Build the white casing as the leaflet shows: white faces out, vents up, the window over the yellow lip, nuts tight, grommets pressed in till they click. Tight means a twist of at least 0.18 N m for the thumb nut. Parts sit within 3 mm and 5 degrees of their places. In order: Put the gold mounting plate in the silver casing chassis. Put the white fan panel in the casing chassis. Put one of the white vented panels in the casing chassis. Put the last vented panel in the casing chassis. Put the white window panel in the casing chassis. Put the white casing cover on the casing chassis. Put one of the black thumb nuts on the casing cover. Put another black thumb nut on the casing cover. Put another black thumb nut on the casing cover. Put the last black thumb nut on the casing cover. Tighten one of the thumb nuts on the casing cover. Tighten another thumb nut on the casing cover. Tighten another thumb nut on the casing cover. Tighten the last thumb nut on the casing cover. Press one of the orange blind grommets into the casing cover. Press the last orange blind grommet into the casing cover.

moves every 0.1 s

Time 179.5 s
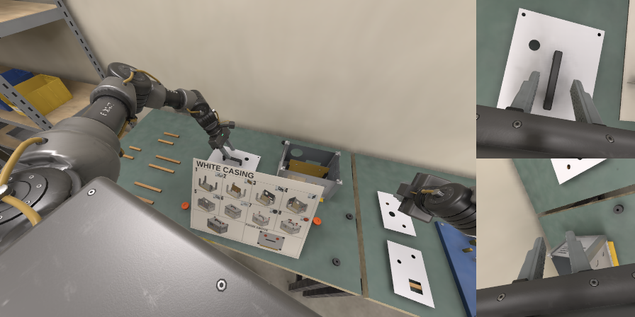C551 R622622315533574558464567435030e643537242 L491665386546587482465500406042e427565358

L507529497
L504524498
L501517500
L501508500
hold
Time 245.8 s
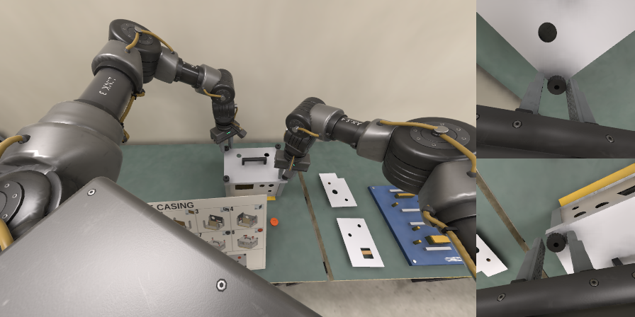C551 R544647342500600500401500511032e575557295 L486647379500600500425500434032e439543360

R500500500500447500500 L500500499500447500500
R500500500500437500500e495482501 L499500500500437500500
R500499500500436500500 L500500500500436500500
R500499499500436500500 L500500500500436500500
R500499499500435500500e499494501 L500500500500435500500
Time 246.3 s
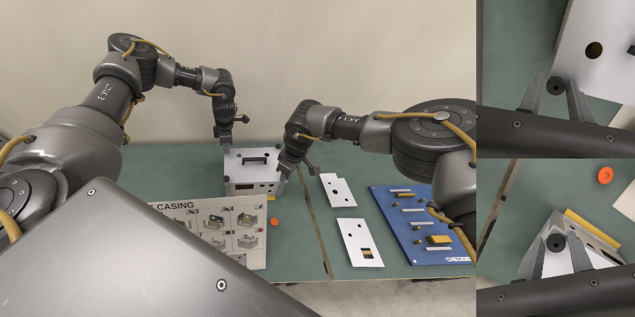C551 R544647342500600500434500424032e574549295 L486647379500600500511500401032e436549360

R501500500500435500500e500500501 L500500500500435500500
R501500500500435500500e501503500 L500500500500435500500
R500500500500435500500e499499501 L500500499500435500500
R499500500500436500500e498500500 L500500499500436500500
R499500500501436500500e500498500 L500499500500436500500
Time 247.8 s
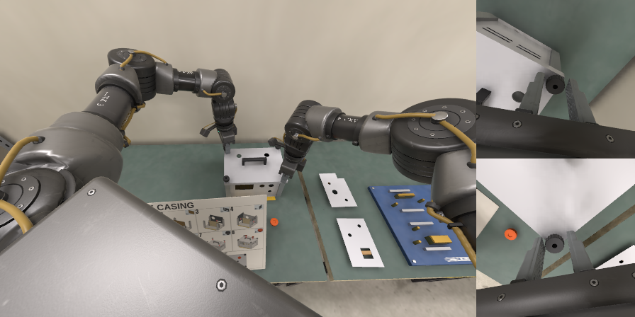C551 R544648342500600500537500593032e573549295 L486648379500600500457500590032e433555360

R500500500500436500500e500501500 L500499499499436500500e501499500
R501500500500436500500 L500500499500436500500e500498500
R500499499500445500500e498494500 L500500500500445500500
R500499499500468500500 L500500500500468500500
R500500500500489500500 L500499500500489500500
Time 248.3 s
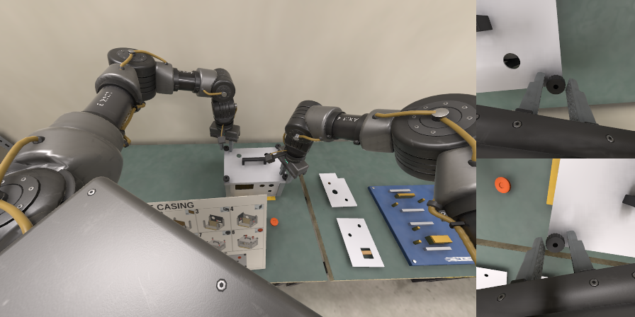C551 R544647342500600500455500589032e573547296 L486647379500600500404500528032e434555360

hold
R500500500
R500500499500501500481 L500500500500500500482
hold
R500499500500500500500
hold
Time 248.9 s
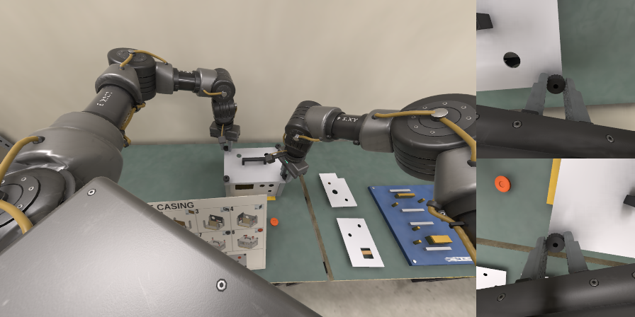C551 R544647342500600500455500589024e573547296 L486647379500600500404500527023e434555360

R500499500500501500500 L500500499500502500500
R500499500500520500500 L500500499500520500500
R500499500500544500500 L500500499500544500500
R500499500500560500500 L500500499500560500500
R500499501500564500500 L500500499500564500500e504488502
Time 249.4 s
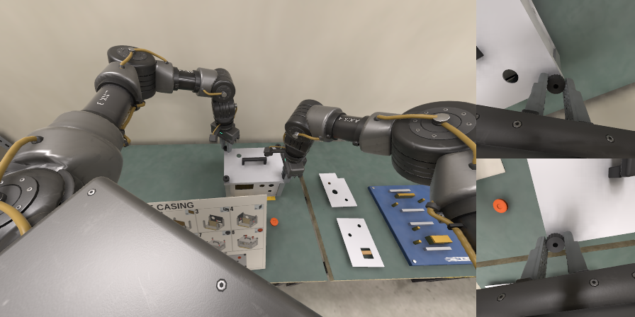C551 R544647342500600500503500600024e574551295 L486647379500600500428500570023e434554360

R500499501500564500500 L500500499500565500500
R500499501500565500500 L500500500500565500500
R500499501500565500500e502507498 L500500500500565500500
R500499501500565500500e500500499 L500500500500564500500
R500499501500564500500e500499499 L500500500500564500500
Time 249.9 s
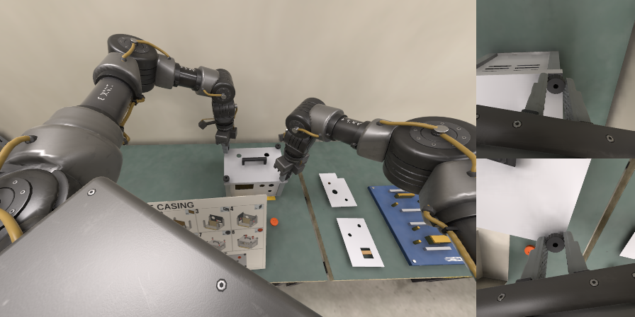C551 R544648342500600500591500541024e575556295 L486647379500600500532500595023e436549360

R500499502500564500500e499501500 L500500501500564500500
R500499502500565500500e499500499 L500500501500565500500
R500499502500564500500e500499499 L500500501500564500500e503494501
R501499502500564500500e500497499 L500500501500564500500
R501499502500564500500e501497499 L500500501500565500500e500500501
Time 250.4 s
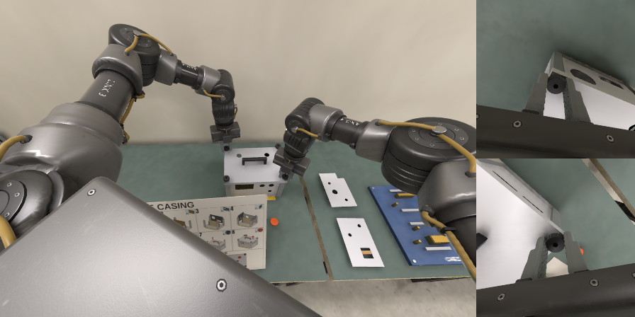C551 R544648342500600500578500437024e575557295 L486647379500600500599500513023e438544360

R501499501500564500500e501499499 L500500502500565500500
R501499501500565500500e501500500 L501499502500564500500e498503501
R501499501500564500500e501499499 L501499501500563500500
R501499501500565500500e501498500 L501499501500565499500e497502501
R501499501500564500500e501500499 L501499501500565499500
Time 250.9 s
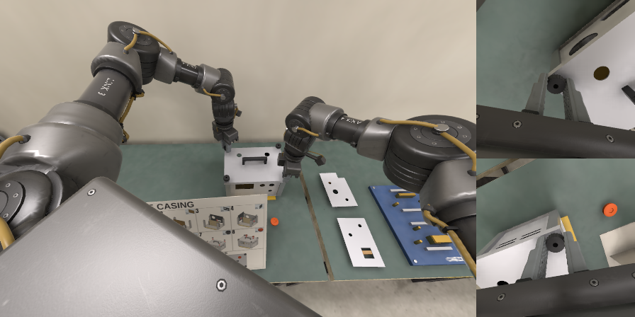C551 R544647342500600500477500403024e575556295 L486647379500600500555500416023e438544360

R502499500500564500500e501499500 L502499501500564500500e499499501
R502499500500564500500e501499500 L502499501500564499500
R501499500500564500500e500499500 L502499501500564499500e500499500
R501499500500564500500e500498499 L502499500500564499500
R501499500500563500510 L502499500500563499510e500497500
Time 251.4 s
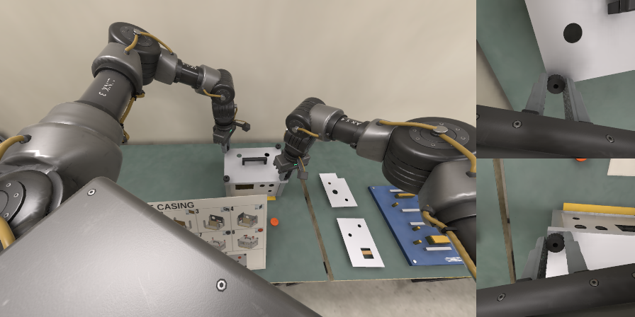C551 R544648343500600500403500477024e575557295 L486647379500600500450500414023e439544360

R501499499500544500508 L502499500500545500509
R501499499500520500500 L501499500500521500500
hold
R499500500500498500500 L499500499500499500500
R499500500500479500500e498492501 L499500499500479500500
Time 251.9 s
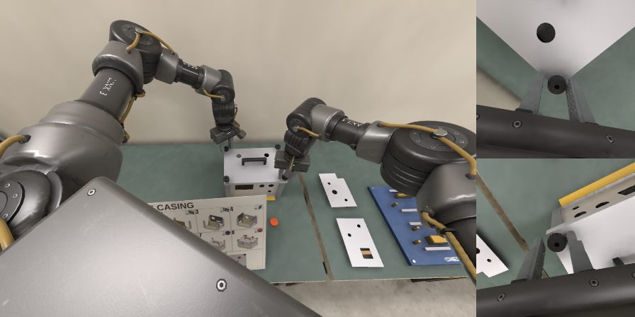C551 R544648343500600500401500516032e576558295 L486648379500600500420500441032e439543360

R499500500500456500500 L500500499500455500500
R500499500500441500500 L500500500500440500500
R500499500500436500500 L500500500500436500500
R501499499500436500500 L500500499500436500500e496508500
R500500499500435500500e497489502 L501500499500436500500
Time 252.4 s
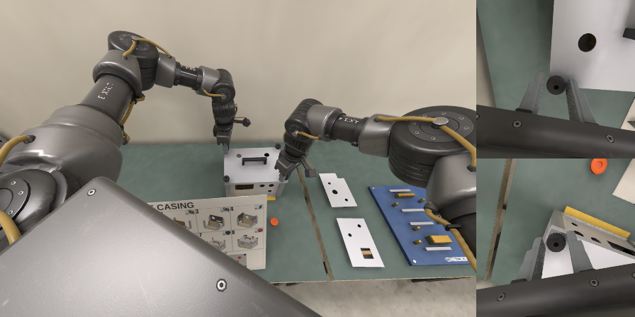C551 R544648342500600500429500430032e574551295 L486648379500600500501500400032e436548360

R500500500500435500500e497494501 L500499500500435500500
R500500500500435500500e499499501 L500500500500435500500
R500499500501435500500e501497500 L500500500500435500500
R500500500501435500500e502499500 L500500500500435500500
R500500500500436500500e499499501 L500500499500436500500
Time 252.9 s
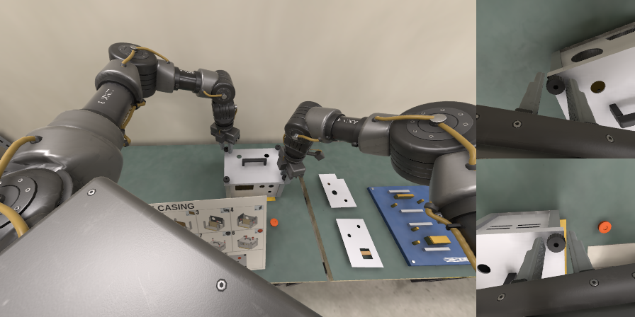C551 R544649343500600500533500406032e574550295 L486649379500600500591499458032e434554360

R500500499500436500500e500500500 L500501499500436500500
R500498500500436500500e500499500 L501499500500436500500e500502500
R501500500500436500500e500499501 L500500500500436500500
R500501499500436500500e500501500 L500500500500436500500e501501500
R500500499501436500500e501500500 L500500500499436500500e500499501
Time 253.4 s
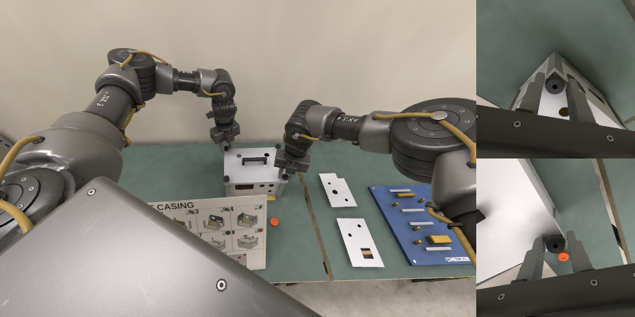C551 R544647343500600500599500488032e573549295 L486648379500600500578500563032e433555360

R500500500501436500500e502500500 L500499500499436500500
R500500500500435500500e500500500 L500499499500435500500e501501500
R500500500500436500500e499500500 L500500499500436500500e501500501
R500500500500436500500e500500500 L500500500500436500500e500499499
R501499500500436500500e500500500 L500500500499436500500e501499500
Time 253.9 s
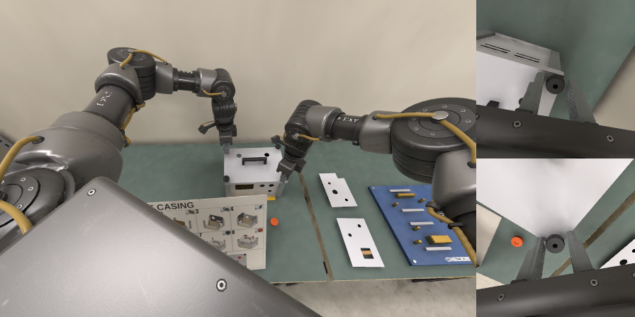C551 R544647343500600500554500584032e573549295 L486647379500600500477500597032e433555360

R500499500500436500500e499500500 L500500500499436500500
R500500500500435500500e500499500 L500500500500435500500e501499499
R500500499501437500482 L500500499500437500482
R500500499500456500500e499495500 L500499499500456500500e501499500
R500499500500479500500 L500500499500479500500
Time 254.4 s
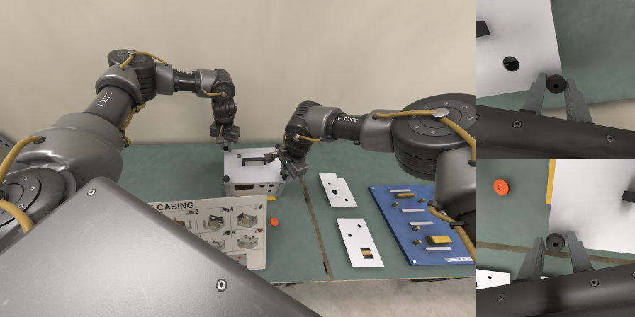C551 R544647342500600500456500590031e573547295 L486648379500600500405500531025e433556360

hold
hold
hold
R500500500500503500500 L500499499500502500500
R500500500500521500500 L500499499500521500500
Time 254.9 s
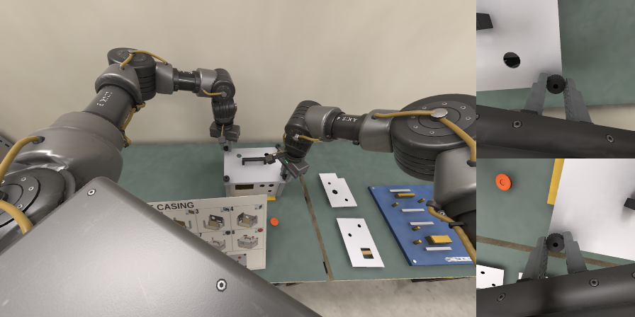C551 R544647342500600500452500588023e572548296 L486647379500600500404500527024e433555360

R500500500500545500500 L500499499500545500500
R500500500500560500500 L500499499500560500500
R500500500500565500500 L500499499500563500500e504489502
R500500501500565500500 L500499500500564500500
R500500501500566500500 L500499500500565500500
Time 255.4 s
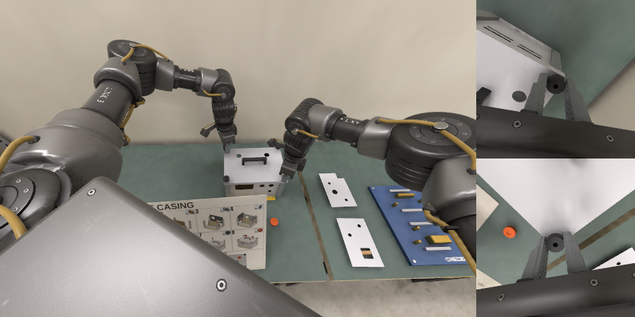C551 R544648342500600500552500585023e575555295 L486648379500600500476500597024e435552360

R500500501500565500500e502508498 L500499500500564500500e506488501
R500500501500565500500e500501500 L500499500500564500500
R500500501500565500500e499497500 L500499500500564500500
R500500501500566500500e500500499 L500499501500565500500
R500499501500566500500e500500500 L500499501500565500500
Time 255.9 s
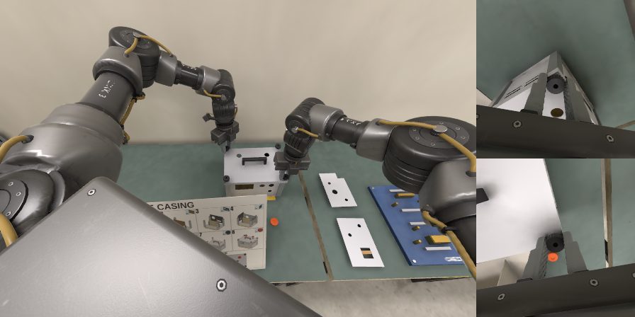C551 R544648342500600500599500490023e575556295 L486648379500600500577500564024e438546360

R500499501500565500500e501500500 L500499501500565500500e502495501
R501499501500565500500e500499501 L500499501500564500500
R501499501500565500500e501497500 L500499501500564499500e497501501
R501499501500565500500e500499500 L500499501500564499500
R501499501500565500500e501499500 L501499501500565499500e497502501
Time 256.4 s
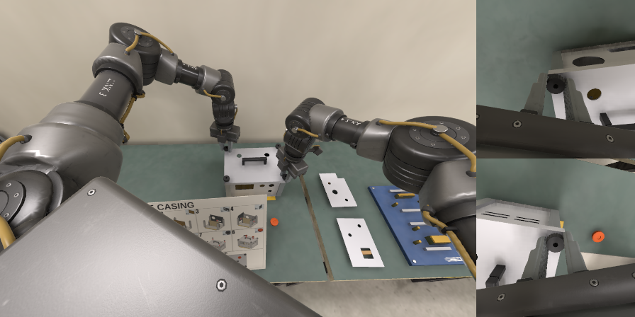C551 R544647342500600500533500406023e575556295 L486648379500600500591500458024e439544360

R501499501500564500500e500500500 L501499501500564499500
R501499501500564500500e501500500 L501499501500564499500e497502501
R501499501500564500500e499499501 L501499501500564499500
R501499500500565500500e501499500 L501499501500565499500e497502500
R501499500500565500500e500499501 L501499501500564499500
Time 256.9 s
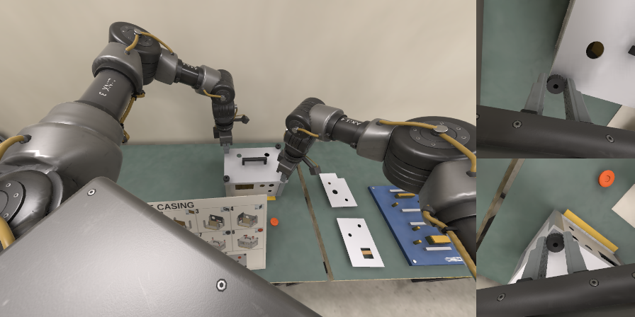C551 R544647342500600500430500429023e575556295 L486648379500600500502500400024e439544360

R501499500500565500500e500501500 L502499500500564499500e498503499
R501499500500565500500e500500500 L502499500500565499500
R501499500500562500500 L501499500500563500500
R501499500500544500500e500503500 L501499500500544500500
R501499500500520500500 L501499500500520500500
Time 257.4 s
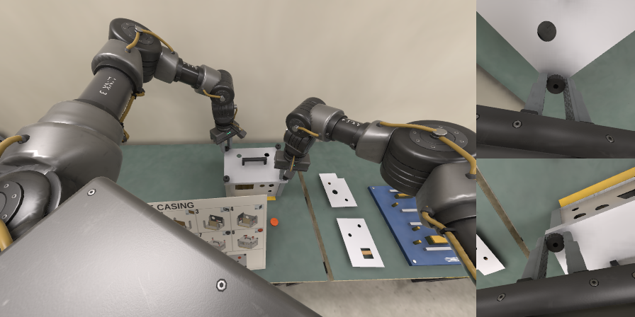C551 R544648342500600500401500515023e576558295 L486648379500600500421500439024e439542360

R500499500500505500500
hold
hold
R501499500500500500510 L501499500500500500510
R501499500500500500509 L501499500500500500508
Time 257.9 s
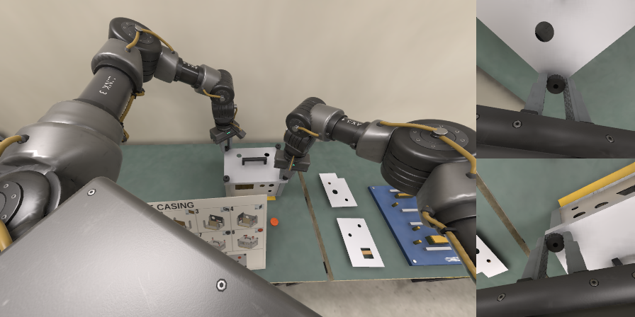C551 R544647342500600500401500517023e576558295 L486647379500600500419500441031e439542360

hold
L500499499
R500500499500490500500 L500500499500491500500
R499500499500468500500 L500500499500468500500
R499500500500449500500 L499500500500448500500
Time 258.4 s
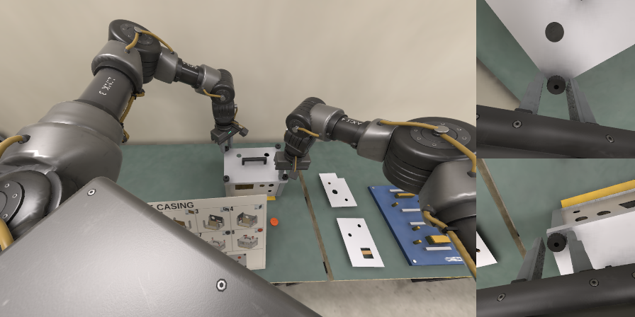C551 R544647343500600500401500490032e575557295 L486647379500600500438500421032e439543360

R499499500500439500500 L500500500500438500500
R500500500500438500500e495483501 L500500500500437500500
R501500500500438500500 L500500499499437500500
R501500499500438500500e497489501 L500499500500437500500
R500499499500438500500e498494500 L500500500500437500500
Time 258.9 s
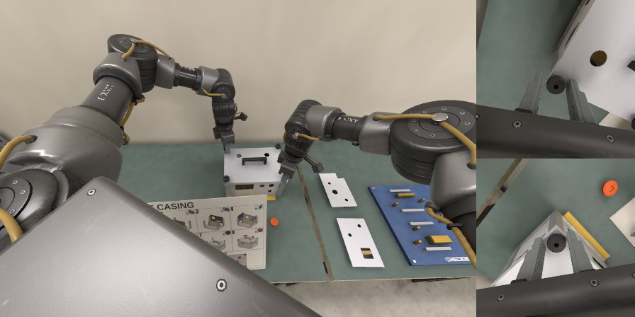C551 R544648342500600500462500408032e573550295 L486647379500600500541500409032e436549360

R500499500500438500500e500500501 L500500500500437500500
R500500500500438500500e499500500 L500500500500437500500
R500500500500439500500e501502501 L500500499500437500500
R500500500501438500500e502500500 L501500499500437500500
R500500500501438500500e502500500 L500500499500437500500
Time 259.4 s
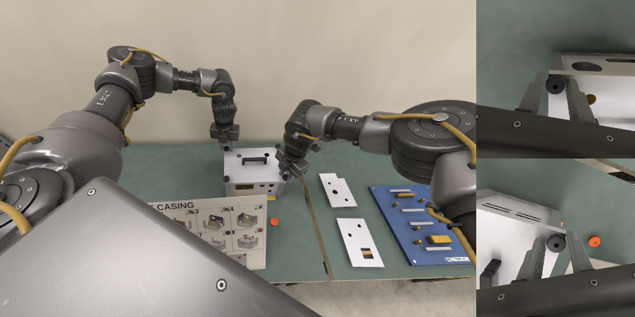C551 R544648343500600500563500422032e574550295 L486648379501600500600499495032e434555360

R500500499500438500500e500498500 L500499500500437500500e501502500
R500500499500437500500e500500500 L500500500500437500500
R500499500500438500500e500500500 L500500500500437500500e500501500
R500500500500437500500e500500500 L500500500499436500500e502499500
R500500500500437500500e499499501 L500500500499437500500
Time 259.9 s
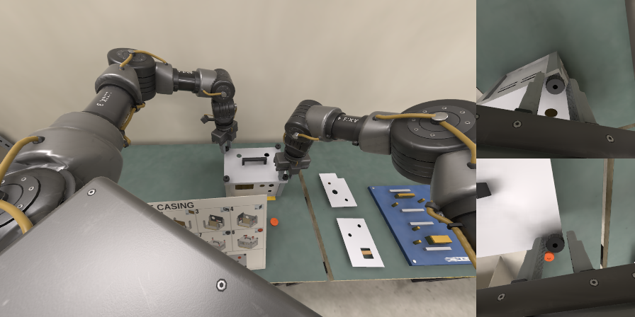C551 R544648342500600500598500520032e573550295 L486648379500600500549500587032e433555360

R500500500500438500500e500500500 L501499500500438500500e503496500
R500500500501438500500e502500500 L500500499500437500500
R500500500500439500500e500500499 L500499499500437500500e500501499
R500499500500438500500e500499500 L499500499499436500500e501499500
R500499500500438500500e500500500 L500500500499437500500
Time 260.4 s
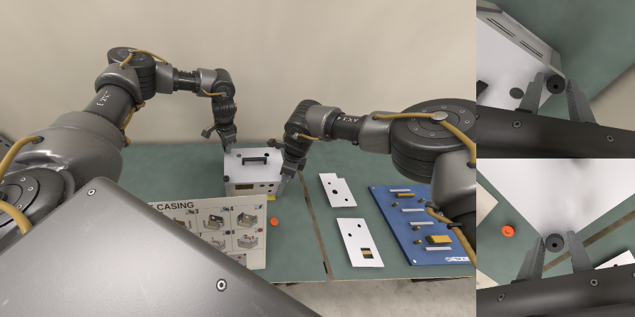C551 R544647343500600500529500596032e573549296 L486647379500600500445500584032e433555360

R500500500500437500500e500498500 L500500500500437500500e500501499
R501500500500446500482 L500500499500446500481e501500501
R500500499500468500500 L500499500500468500500
hold
hold
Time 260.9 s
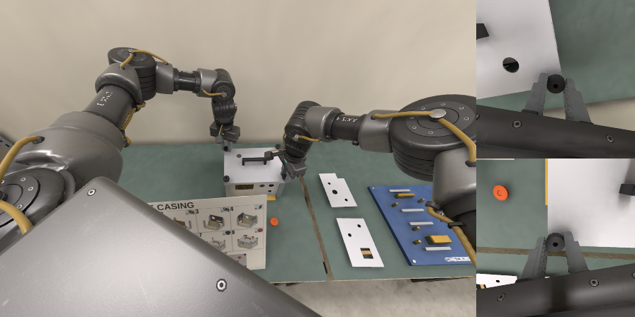C551 R544648342500600500469500595024e572548296 L486648379500600500407500538023e434555360

L500500500500500500500
hold
R500500500500509500500 L500500500500509500500
R500500500500532500500 L500500500500532500500
R500500500500553500500 L500500500500553500500
R500500500500563500500 L500500500500563500500e504489502
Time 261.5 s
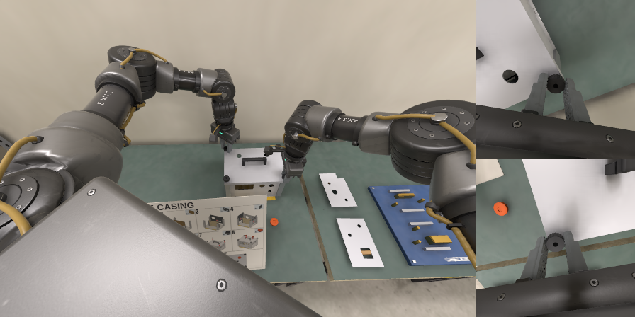C551 R544648342500600500497500600024e574551296 L486648379500600500421500561023e434554360

R500500501500564500500 L500500500500564500500
R500500501500564500500 L500500500500564500500
R500499501500565500500e503509498 L500500500500564500500e506488501
R500499501500565500500e501503499 L500500500500565500500
R500499501500565500500e500499499 L500500500500565500500
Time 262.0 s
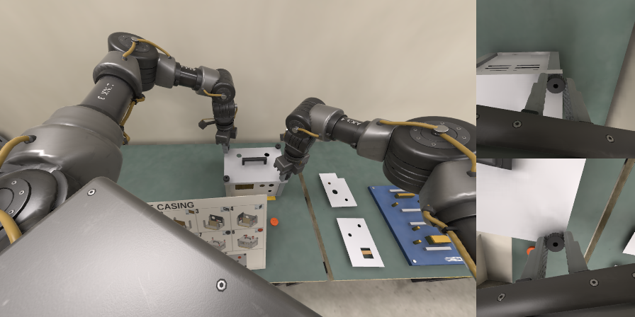C551 R544647342500600500593500536024e575556295 L486647379500600500531500595023e437548360

R500499501500564500500e500499499 L500500500500565500500
R500499501500563500500e500501500 L500500501500564500500
R500499501500564500500e500499500 L500500501500564500500e500497501
R501499501500564500500e500496499 L500500501500564500500
R501499501500565500500e500498500 L500499501500564500500e498502500
